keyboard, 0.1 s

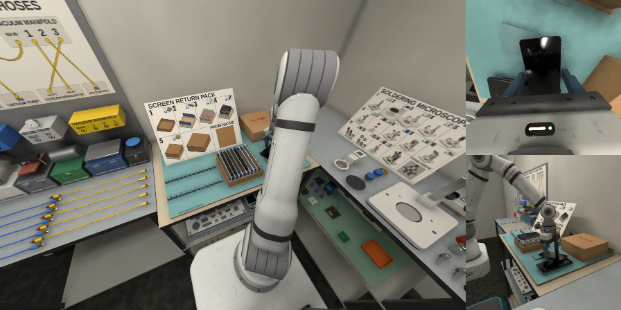R 214 577 594, 8 99 7, -69 1 73, 77. Base. Head -23 46. Camera 612, 0 72 69, 100 0 0

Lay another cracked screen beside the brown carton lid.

-
